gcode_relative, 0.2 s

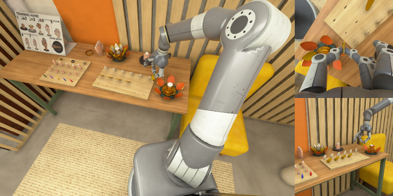R 608 -15 143, 5 16 -99, 96 26 9, 0, tips 0 -12 175, 30 94 176, 0 8 178, -30 97 176. Base. Head -10 56. Camera 10 144 772, 55 -10 -83, -17 -98 0

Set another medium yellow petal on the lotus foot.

G91 G1 X-2.4 Y-28.6 Z9.9 A4.1 B1.5 C13.0 S0.0
M100 (ring) 0.0 -1.0 0.2
